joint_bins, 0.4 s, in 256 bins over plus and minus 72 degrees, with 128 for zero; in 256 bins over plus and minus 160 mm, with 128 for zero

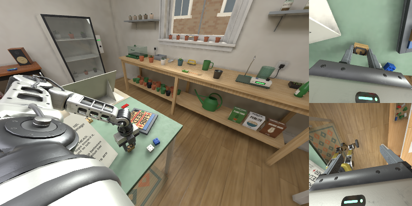R joints -3 115 31 113 -56 103 -146, 312 -345 1241, 0 0 -100, 0 -100 0, 110. L joints 49 88 -87 125 -116 60 126, 262 360 858, -1 0 -100, 99 -14 -1, 41. Torso joints 485. Base. Head 40 36. Camera 107 56 1374, 62 52 -59, 64 -77 0

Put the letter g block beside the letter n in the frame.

128 128 128 128 128 128 128 255 133 135 136 128 142 135 101 2 128 128 128 128 128 128
